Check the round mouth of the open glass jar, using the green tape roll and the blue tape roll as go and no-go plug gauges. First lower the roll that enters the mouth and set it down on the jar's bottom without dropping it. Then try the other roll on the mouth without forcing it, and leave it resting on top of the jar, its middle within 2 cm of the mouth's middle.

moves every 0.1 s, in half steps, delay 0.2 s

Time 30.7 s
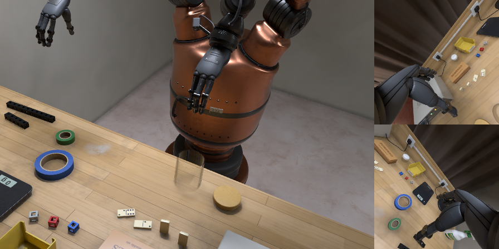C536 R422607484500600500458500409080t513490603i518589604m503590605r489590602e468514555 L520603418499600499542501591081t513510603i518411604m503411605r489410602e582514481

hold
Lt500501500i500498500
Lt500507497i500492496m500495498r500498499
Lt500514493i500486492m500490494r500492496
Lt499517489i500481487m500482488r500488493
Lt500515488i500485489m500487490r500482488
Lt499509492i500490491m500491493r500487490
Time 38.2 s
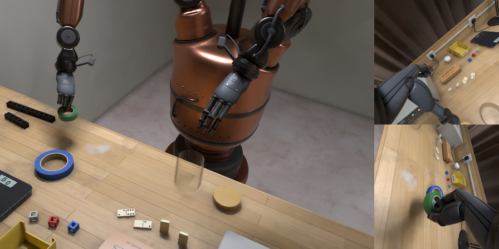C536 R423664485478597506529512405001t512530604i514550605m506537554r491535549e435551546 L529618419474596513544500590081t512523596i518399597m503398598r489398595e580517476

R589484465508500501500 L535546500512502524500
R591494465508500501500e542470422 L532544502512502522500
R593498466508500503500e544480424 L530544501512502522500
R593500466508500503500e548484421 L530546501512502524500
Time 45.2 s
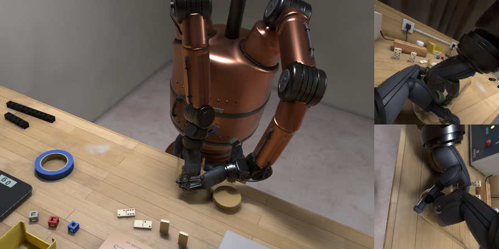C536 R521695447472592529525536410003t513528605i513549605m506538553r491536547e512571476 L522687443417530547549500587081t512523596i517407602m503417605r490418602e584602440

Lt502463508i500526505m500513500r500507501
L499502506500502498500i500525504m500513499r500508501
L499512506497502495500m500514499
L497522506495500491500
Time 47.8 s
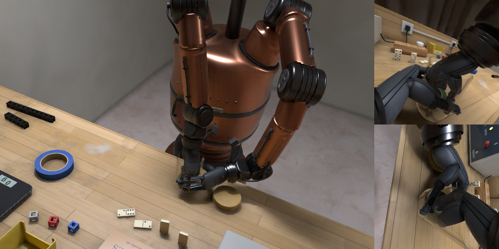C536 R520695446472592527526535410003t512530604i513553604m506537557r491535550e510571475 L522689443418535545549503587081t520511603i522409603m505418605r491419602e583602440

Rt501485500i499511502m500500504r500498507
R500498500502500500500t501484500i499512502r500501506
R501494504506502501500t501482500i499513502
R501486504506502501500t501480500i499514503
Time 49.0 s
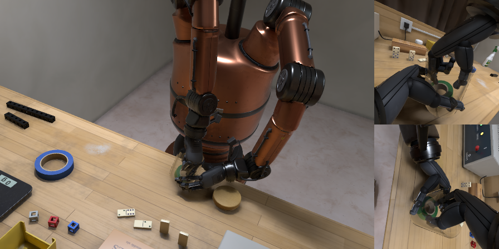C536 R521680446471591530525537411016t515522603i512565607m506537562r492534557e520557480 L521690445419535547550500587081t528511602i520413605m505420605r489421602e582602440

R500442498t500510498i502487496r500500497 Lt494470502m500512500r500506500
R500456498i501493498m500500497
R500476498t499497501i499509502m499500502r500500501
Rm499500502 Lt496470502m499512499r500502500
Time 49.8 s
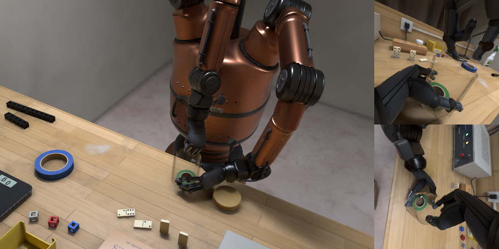C536 R521668447472591530525537411011t513522604i513556605m505537561r492534555e533547488 L521690444419535546549501587081t526510603i519414605m504419605r489420602e582602440

R469452501496508499500 L502498498t499502500i500498499m500498500r500498500
R451452504492518499500 Lt498504499i500496498m500496500r500496500
R435466509489526496500 Lt498505499i500491496m500490499r500492500
R434480509487530496500 Lt495510494i499480487m500483493r500481494
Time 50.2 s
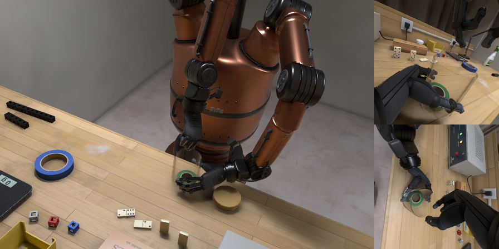C536 R515659447474592529519534408012t512522604i513557605m505537562r492534555e528540491 L522690443419536546549500587081t524515602i519413605m504417605r489418602e583602440

R433486502485532495500 L507496495t491512492i499480486m500485493
R441494502485532495500 L529486483t489509492i499491493
R443496502485532495500 L552478472t493503496i499501500r500495497
R442496504485530495500 L563474466t497499501m499499499
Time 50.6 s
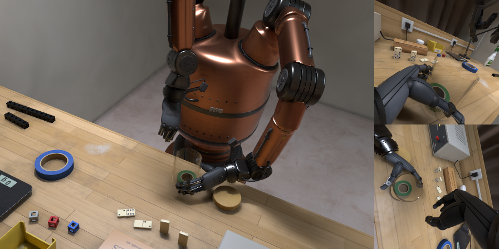C536 R501657448483596524498524403012t512522604i513557605m505537562r492534555e496536491 L524689442419536546549500587081t516526594i518394593m504400599r489400597e584600440

R444496506485528495500 L563472466t499496503i500503503
R459498505489522496500 L554476471
R473500503494514499500 L541482477t500497501
R490500500498506500500 L522492488i500501500
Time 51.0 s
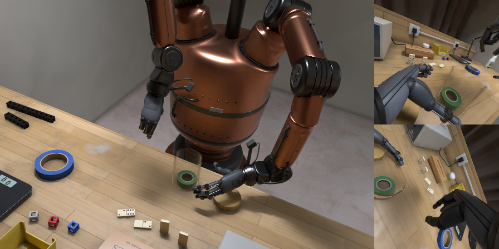C536 R489656449491598517478514403012t512522604i513557605m505537562r492534555e483538495 L537683435419536546549500587081t513524596i518398597m503399598r489398595e591594439

hold
hold
hold
hold
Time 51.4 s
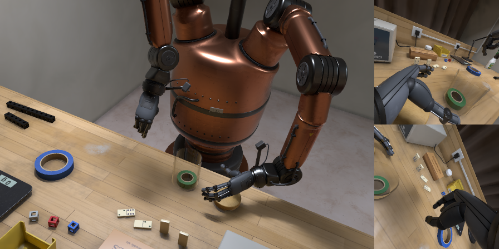C536 R488656449491598516476513404012t512522604i513557605m505537562r492534555e482538495 L540682433419536546549499587081t513522596i518399597m503399598r489398595e593594439

hold
Rt500496501i499506500m500500502
Rt500485502i500518500m499507516r499500509
Rt499464496i501539493m498532533r498515532
Rt499456488i501544487m498559530r497552540
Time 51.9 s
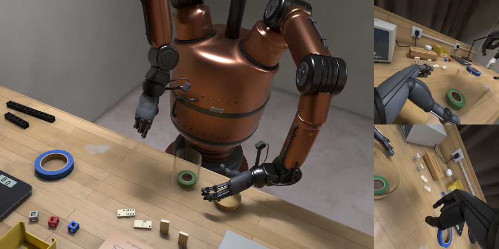C536 R488656449491598516476513404020t512517605i512563605m505537567r492533557e482538495 L540682433419536546549500587081t513522596i518399597m503399598r489398595e592594439

Rt500463484i504534485m499568511r498568526
Rt500478487i503517490r500563501
Rt501491492i504507495m500520493r501535490
Ri502503498m500506497
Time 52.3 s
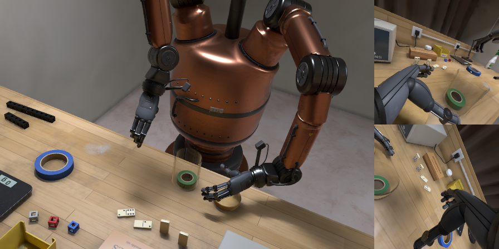C536 R488656449491598516476514404080t512472593i516607592m503605594r489596595e482538495 L539682433419536546549500587081t513522596i518399597m503399598r489398595e592594439

R498498502t501500500i501497503m500497503r500499502 L500498500
R487500502498502500500t500508507i500488509m500489509r500489509 L507484495495504495500
R475502506496504499500t500511509i500488509m500488509r500488509 L516470491488508490500
R458504507496508499500t500511507i500487508m500488508r500488508 L525458486481512482500
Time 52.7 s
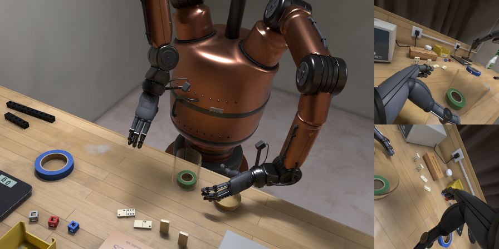C536 R487656449491598516475513404080t513471592i518606594m503606595r490605592e481538495 L540681433420537547550500586081t513522596i518399597m503399598r489398595e592592439

R446506509496510497500t500507504i500488507m500488506r500487506 L529452485477514480500
R437508509494510497500t500504502i500489506m500488505r500487504e446514521 L529452485475514479500
R433512511494512497500t500504503i500488504m500488503r500488502e441518522 L527458486475516479500
R431516510494512499500t500505503i500488502m500490501r500487501 L526464488477516478500e482436509
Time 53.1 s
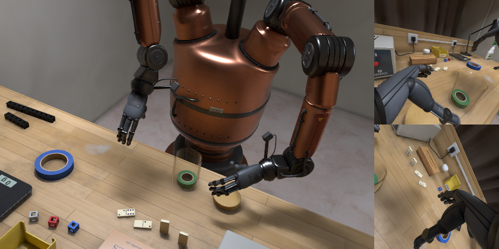C536 R477657450494599513469510405080t513482599i518591604m503590604r490589602e472540498 L546672430430555546558506581081t513522596i518399597m503399598r489398595e592577439

R434518509494510499500t500507503i500487500m500488500r500487500 L526468490477516478500
R435522509494510499500t500513503i500490500m500488500r500488500 L526472492476516477500
R437522509494510497500t500512502i500490500m500488500r500489500 L524474492475514479500
R437526509494510497500t500511501i500495500m500489500r500495500 L523478494477514480500
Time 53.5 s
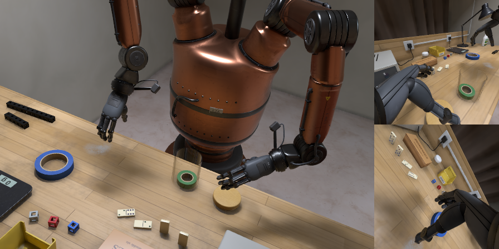C536 R462662452496599509462507408072t513490603i517575605m503576605r490573602e462545503 L552666427446573542568509572081t513522596i518399597m503399598r489398595e589564441

R437528509494510499500t500514501i500496500m500495500r500495500 L523480494477516478500
R439530510494510499500t500513500i500496500m500496500 L523480494477516478500
R441530510494510499500t500506500i500499500m500499500 L521480496475516479500
R444530508496510499500t500503500i500496500m500497500 L521482496475514479500
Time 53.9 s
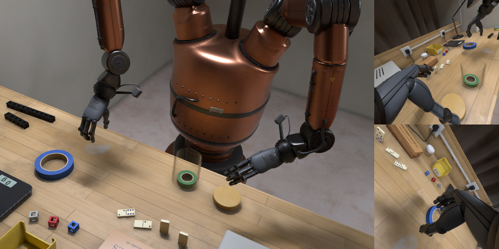C536 R449668454498600506455504411048t513506605i517568606m503567605r490566602e453551507 L558662425463587533577510563081t513522596i518399597m503399598r489398595e587554444

R444534508496508497500t500504500i500498500m500499500 L523482496477514478500
R444536508496508499500i500497500m500499500 L523482496477516478500
R446536509494508499500t500502500i500499500m500501500 L521482496477516480500
R452534508496508499500t500502500 L521484496477514480500
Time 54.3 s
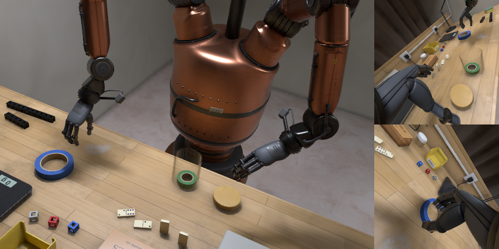C536 R436675456499600503449502414041t513511605i517565606m503565605r490566602e446560510 L563659424480596519585507552081t513522596i518399597m503399598r489398595e585546448

R456530507496506499500 L521484498477514478500
R467524504496504499500 L521486498479512480500e489474518
R475518504498504500500 L514488498484510485500
R487510502 L508492499491506492500
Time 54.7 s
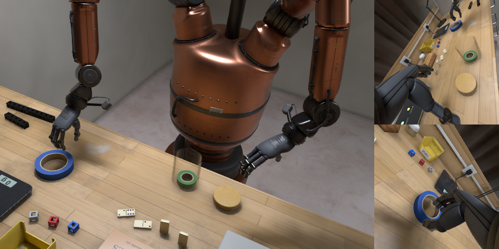C536 R427682457500600500445500416039t513513605i517565606m503566605r490566602e441567514 L568656422496600504591502542081t513522596i518399597m503399598r489398595e584539453

hold
hold
hold
R502518500
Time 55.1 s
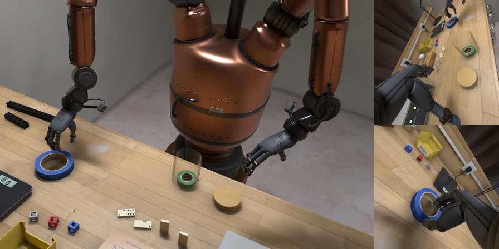C536 R425683457500600500444500417039t513513605i517565606m503566605r490566602e440569514 L569655422500600500592500540081t513522596i518399597m503399598r489398595e583538454

R504536501
R504542501e492544501
R502538500 L500500500
R500534500
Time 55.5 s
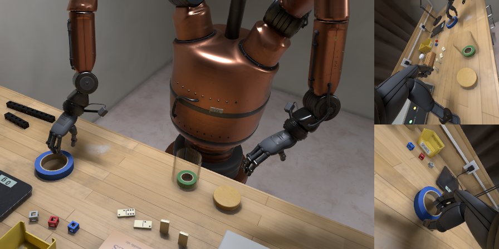C536 R426689457500600500445500417039t513513605i517565606m503566605r490566602e440575513 L569655422500600500592500540081t513522596i518399597m503399598r489398595e583538454

R500528500
R500516500
hold
hold
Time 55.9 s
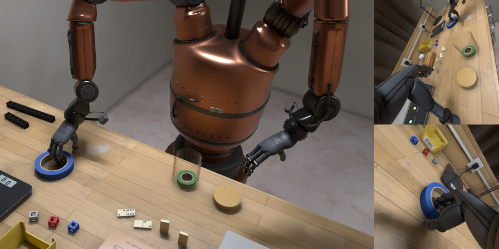C536 R426695457500600500444500417039t513513605i517565606m503566605r490566602e439581513 L569655422500600500592500540081t513522596i518399597m503399598r489398595e583538454

Rt500505500i500494500m500495500r500495500
hold
Rt500505500i500494500m500495500r500495500
Rt500504500i500494500m500495500r500495500
Rt500504500i500494500m500495500r500495500
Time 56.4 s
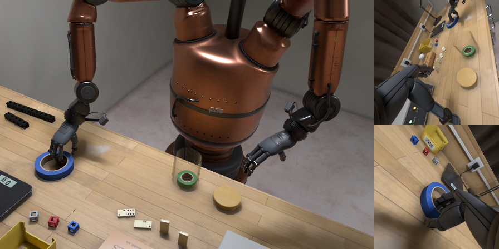C536 R426695457500600500444500417030t513517605i517559606m503561605r490561602e439581513 L569655422500600500592500540081t513522596i518399597m503399598r489398595e583538454

Rt500504500i500494500m500495500r500495500
Rt500505500i500494500m500495500r500495500
Rt500505500i500494500m500495500r500495500
Rt500505500i500493500m500495500r500495500
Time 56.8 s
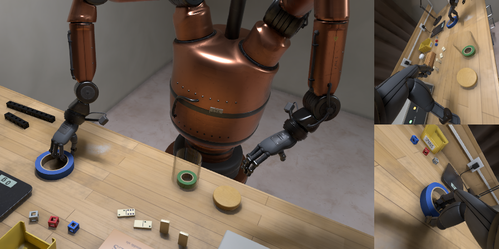C536 R426695457500600500444500417018t513522605i517552606m503554605r490555602e439581513 L569655422500600500592500540081t513522596i518399597m503399598r489398595e583538454

Rt499500500i500499500m500495500r500500499
Ri500499499m500495500
Rt500500499m500495500
Rt500505499i500496499m500499500
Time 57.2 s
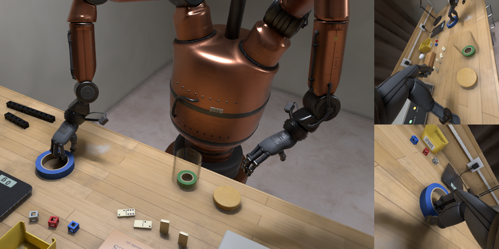C536 R426695457500600500444500417016t513521605i517551606m503549606r490554602e439580513 L569655422500600500592500540081t513522596i518399597m503399598r489398595e583538454

Rt501513497i500492498m500499499
Rt501520495i500489497m500497498r500499500
Rt502524492i499487495m500494497
R502496500i499486495
R502474500r500498500
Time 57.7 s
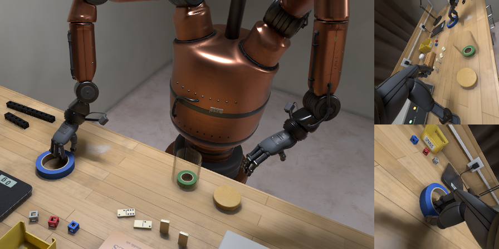C536 R426695457500600500444500417013t513523605i518549606m503549606r490554602e439581513 L569655422500600500592500540081t513522596i518399597m503399598r489398595e583538454

R506448501m501493497
R524430500498496500500i499485494
R549424500498490500500
R573438501498484500500t501520493r500497499
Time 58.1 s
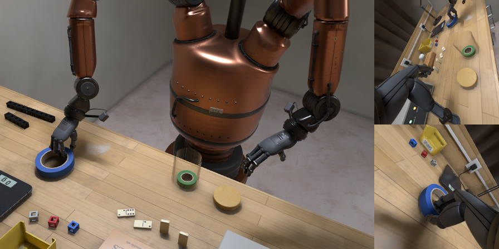C536 R428686457500600499445500416012t513525604i517550606m503549606r490554602e440572514 L569655422500600500592500540081t513522596i518399597m503399598r489398595e583538454

R591454500498480502500
R602464499498478502500
R604466498498476502500e519472487
R604466500498476500500e519476487
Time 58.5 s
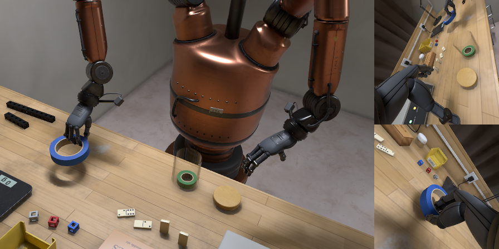C536 R444676457500600498455498410012t513525604i516550606m503549606r490553602e444561513 L569655422500600500592500540081t513522596i518399597m503399598r489398595e583538454

R604466500498478500500e523476482
R604468498498478502500
R604472500498480502500
R602476499498482500500
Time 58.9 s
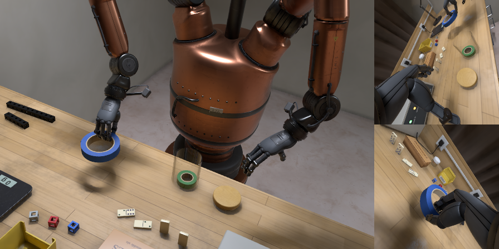C536 R466669457500600496471496404012t513525604i516550606m503549606r490553602e449556508 L569655422500600500592500540081t513522596i518399597m503399598r489398595e583538454

R602482499498486500500
R599488501498488500500
R595492500500490500500
R593496500500492500500t500520493i501484494m500493496e546512455
